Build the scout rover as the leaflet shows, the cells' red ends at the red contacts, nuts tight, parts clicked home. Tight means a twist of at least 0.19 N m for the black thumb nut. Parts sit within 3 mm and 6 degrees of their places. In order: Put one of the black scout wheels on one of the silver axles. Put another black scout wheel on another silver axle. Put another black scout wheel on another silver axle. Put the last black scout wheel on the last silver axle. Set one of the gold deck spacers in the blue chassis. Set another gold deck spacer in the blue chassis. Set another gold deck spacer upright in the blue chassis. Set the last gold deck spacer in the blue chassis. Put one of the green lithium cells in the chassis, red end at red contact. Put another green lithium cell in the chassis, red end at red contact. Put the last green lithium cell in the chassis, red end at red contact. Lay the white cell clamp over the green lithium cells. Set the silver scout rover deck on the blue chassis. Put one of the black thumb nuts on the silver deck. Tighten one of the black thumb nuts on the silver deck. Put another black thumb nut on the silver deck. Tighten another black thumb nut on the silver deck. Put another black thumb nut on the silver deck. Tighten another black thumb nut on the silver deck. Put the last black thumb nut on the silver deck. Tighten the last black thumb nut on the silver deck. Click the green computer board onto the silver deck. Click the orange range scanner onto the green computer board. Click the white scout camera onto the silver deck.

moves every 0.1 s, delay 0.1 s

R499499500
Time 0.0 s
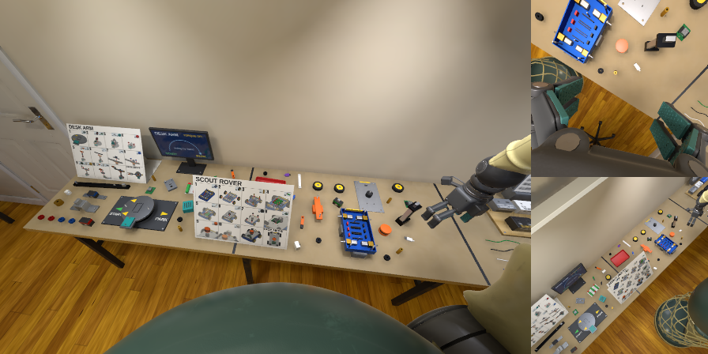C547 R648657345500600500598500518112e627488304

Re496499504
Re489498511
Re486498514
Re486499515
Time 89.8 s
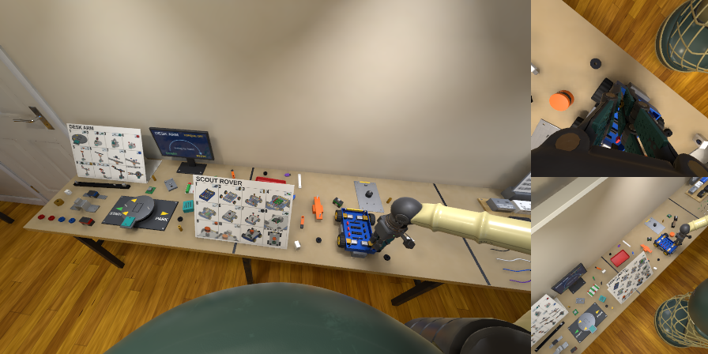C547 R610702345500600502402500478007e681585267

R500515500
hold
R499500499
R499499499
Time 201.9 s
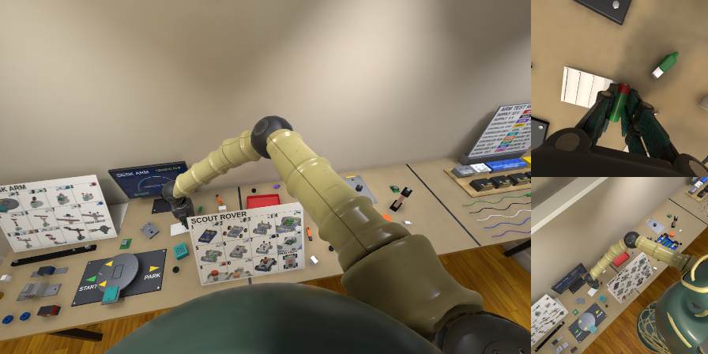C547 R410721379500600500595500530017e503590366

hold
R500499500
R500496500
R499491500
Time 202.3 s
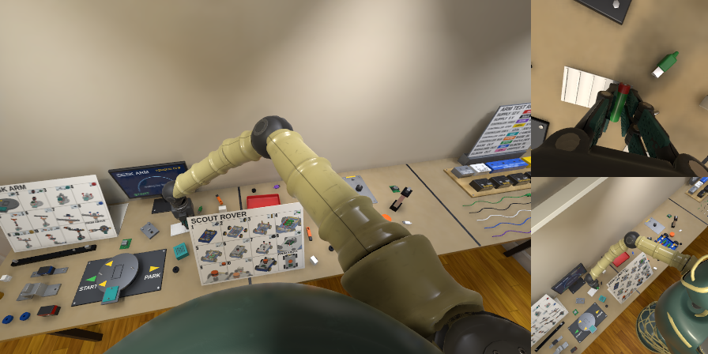C547 R410721379500600500595500530017e504589366

R499484500
R500480500
R501486500
hold
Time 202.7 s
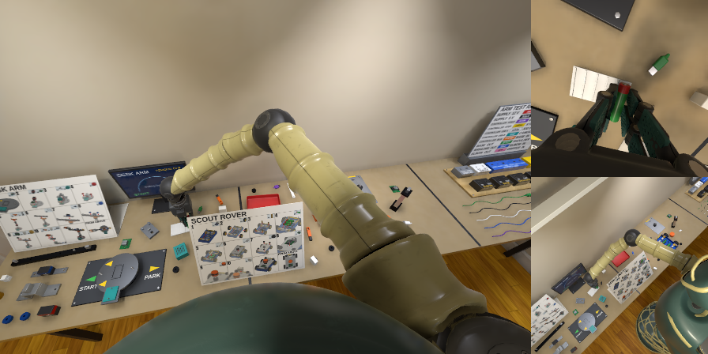C547 R409714379500600500595500530017e505585367

R500500500
hold
hold
hold
R500500499
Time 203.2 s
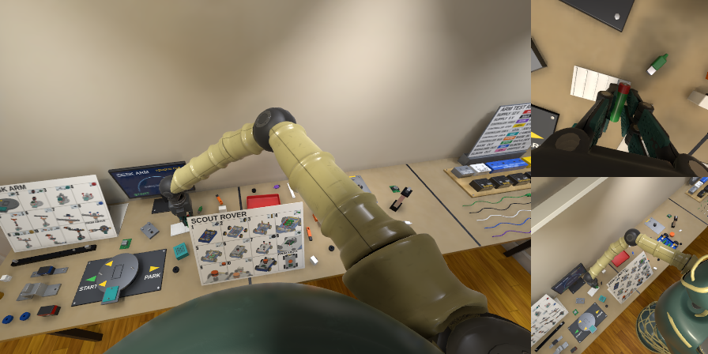C547 R409714379500600500595500530017e505584367

hold
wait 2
R504488498500504500500
R511476498500510500500
R523466501500517500500
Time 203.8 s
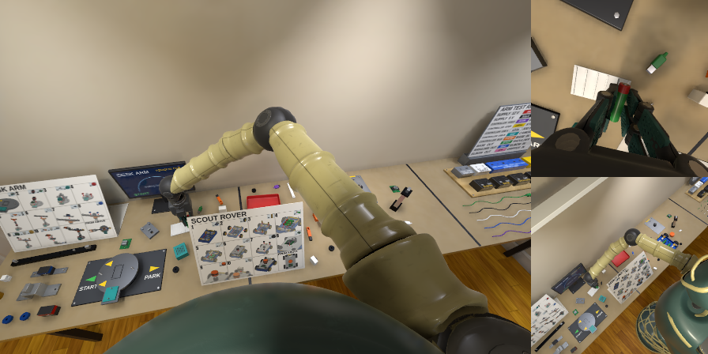C547 R410712378500600500596500528017e506582368

R535465504500523500500e529458508
R549473510499529500500
R559485515499534500500
R563493519499537500500
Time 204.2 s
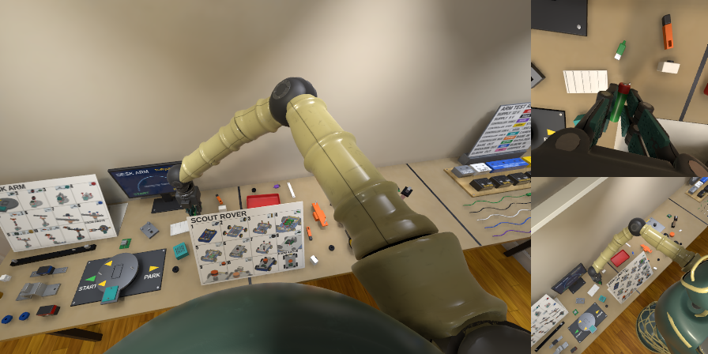C547 R425698381499600501600501495017e518565371

R563498519499538499500e542479505
R560498519499539499500e539480503
R557498518500539500500e538480501
R555498517500539500500
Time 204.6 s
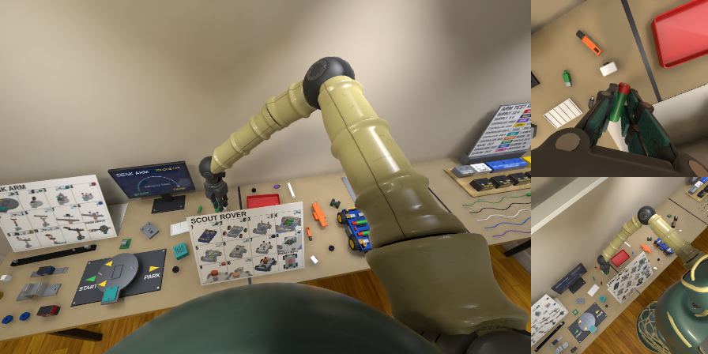C547 R451697389500600500581500441017e537556374

R554499515500539499500
R552499514499538499500
R550500513500538500500e528487497
R549501514500539500500e525486496
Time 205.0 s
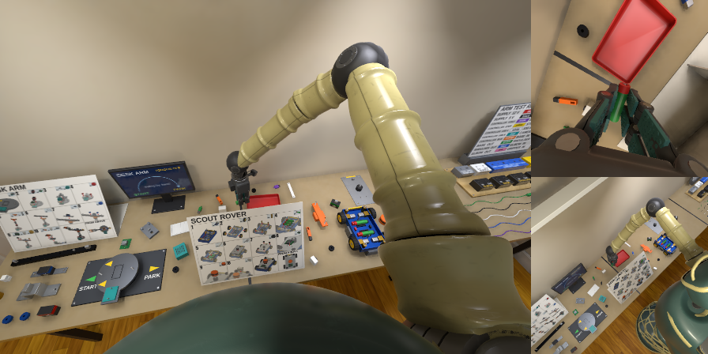C547 R475697396500600500534500406017e552549373

R548501513500539499500
R549500510500539499500
R551500507500538500500
R552499502500538500500e523485493
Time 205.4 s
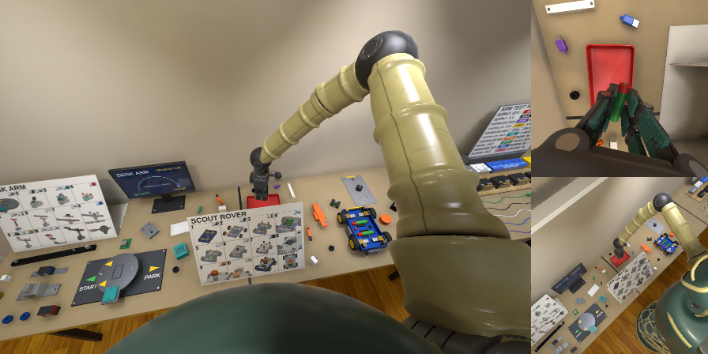C547 R497697401500600500475500403017e564544371

R551499498500539500500e518483492
R550499495500539499500e515482492
R549499491499538499500e513482492
R549499487499538500500
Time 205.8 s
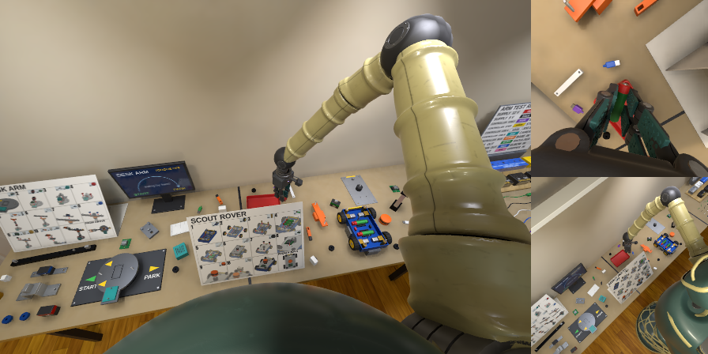C547 R520697401500600501425500433017e573537368

R550500484500539500500
R550499482500539499500
R549498481500538499500e500481492
R549499480499538499500e500484493
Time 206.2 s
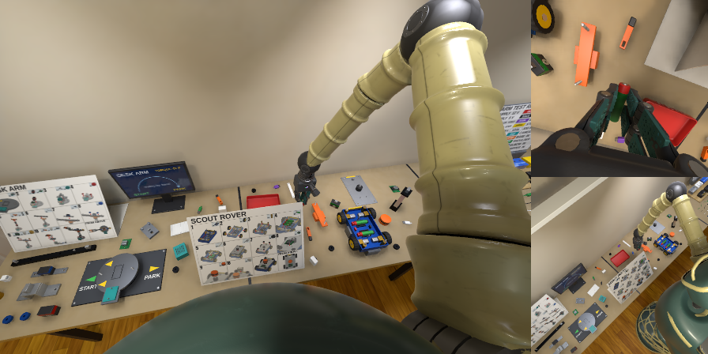C547 R541697395499600500401499486017e577529364

R549500479499538499500e502489494
R552500478500539500500e508490493
R554499477500539500500
R556497477500538499500
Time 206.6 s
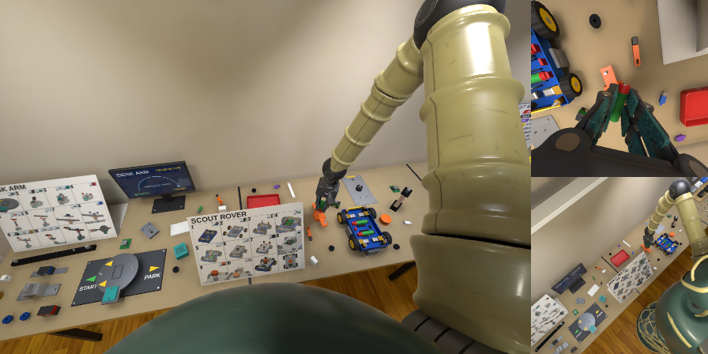C547 R564697385499600500410499544017e580522361

R559497477499537499500
R560500477499536500500
R560505478500533500500
R551515482500528499500
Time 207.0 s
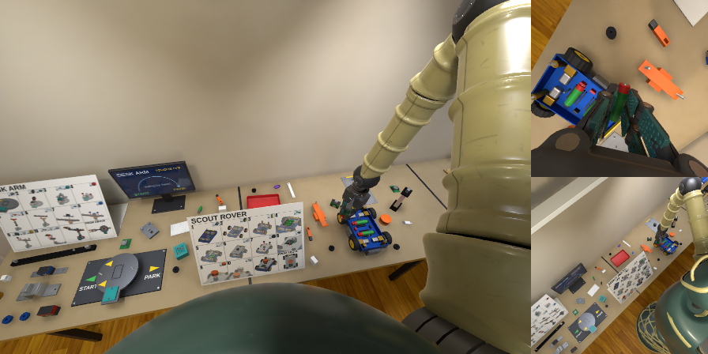C547 R590696375499600500449500586017e595520355

R539524488500522499500
R522527494499514499500
R509524498500508499500
R503514499
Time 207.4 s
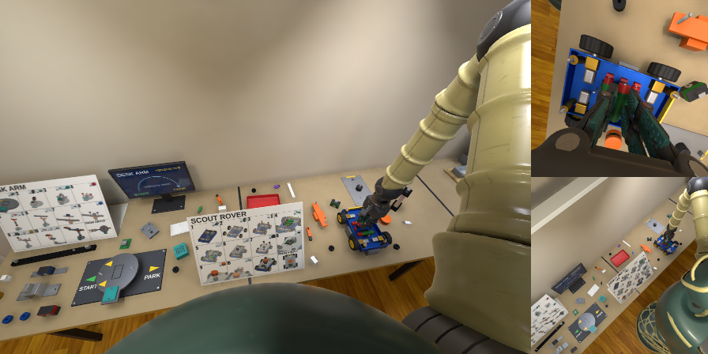C547 R607705370499600500480500598017e607528354

hold
hold
hold
hold
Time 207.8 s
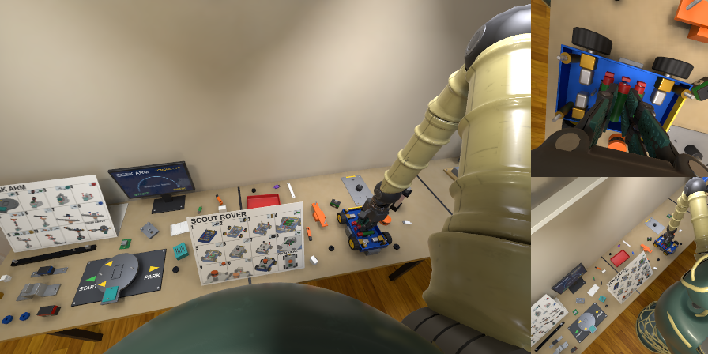C547 R608709370500600500483500599017e605532356

hold
R498499501
hold
hold
